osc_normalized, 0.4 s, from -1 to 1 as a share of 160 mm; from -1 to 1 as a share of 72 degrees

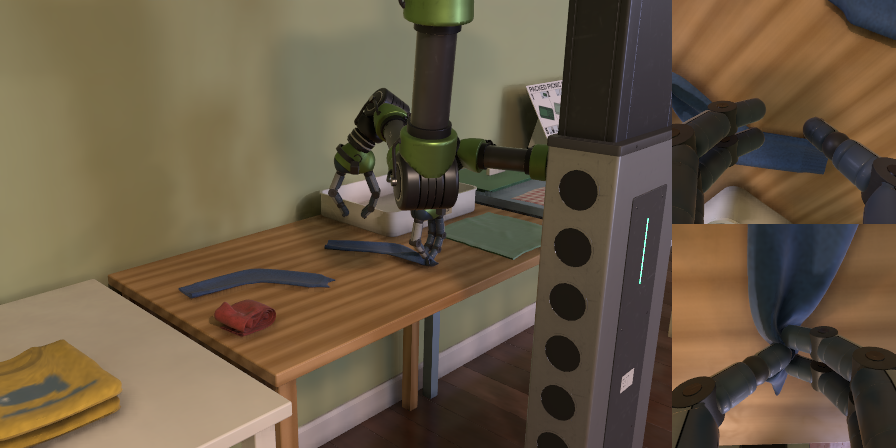R 336 -77 32, 0 0 -100, 4 -100 0, 0, tips 0 -4 141, 12 7 145, -12 7 145. L 454 31 135, -1 0 -100, 77 64 0, 26, tips 0 22 146, 12 -21 146, -12 -21 146. Base. Camera -612 1091 589, 69 -65 -31, -69 -73 -1

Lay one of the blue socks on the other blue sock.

[-0.003, -0.003, -0.001, 0.004, 0.003, 0.003, 1.00, 0.000, 0.000, 0.000, 0.000, 0.000, 0.000, 0.000, 0.000, 0.000, 0.530, -0.242, -0.110, -0.003, -0.005, -0.007, 0.58, 0.000, 0.000, 0.000, 0.000, 0.000, 0.000, 0.000, 0.000, 0.000, 0.000, 0.000, 0.000]
